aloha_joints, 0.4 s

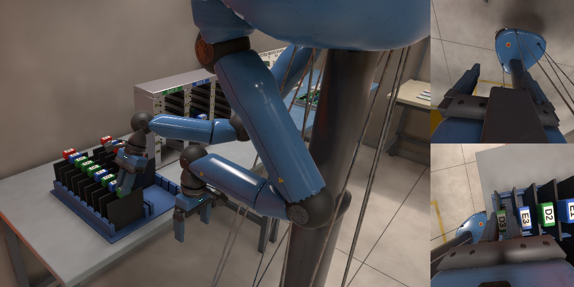R joints -48 25 74 16 -81 139, 422 253 142, 1 41 -91, 100 -1 0, 20. L joints 0 -49 140 0 -92 0, 151 216 124, 0 0 -100, 0 -100 0, 94. Torso joints 806. Base. Camera -374 787 792, 56 -69 -45, -76 -65 5
[-0.007, -0.849, 2.451, -0.003, -1.603, 0.008, 1.00, -0.837, 0.443, 1.294, 0.276, -1.416, 2.424, 0.21, 0.806, 0.000, 0.000, 0.000]

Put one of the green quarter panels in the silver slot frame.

[-0.007, -0.850, 2.451, -0.002, -1.602, 0.008, 1.00, -0.838, 0.461, 1.423, 0.272, -1.556, 2.464, 0.00, 0.806, 0.000, 0.000, 0.000]
